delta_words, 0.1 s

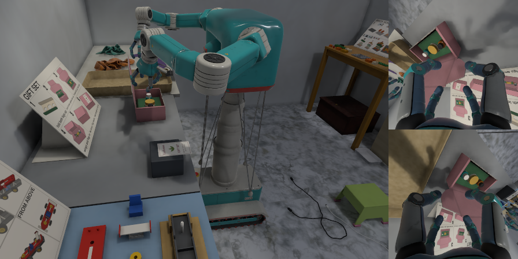R -264 382 1290, -6 90 -44, -2 -44 -90, 62, tips 0 -38 123, 38 0 123, 0 38 123, -38 0 124. L -188 384 949, -26 89 39, 40 46 -79, 62, tips 0 37 123, 38 0 123, 0 -38 123, -37 0 123. Base. Camera 1365, 1 54 84, 100 -3 0

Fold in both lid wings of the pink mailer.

R left 39 up 11 near 21 tipnear 11 ccw 4 tipleft 6 open 1t500500500i500500500m500500500r500500500 L left 44 up 9 away 3 tipaway 7 cw 4 tipleft 10 open 1t500500500i501500500m500500500r500500500 B500500500
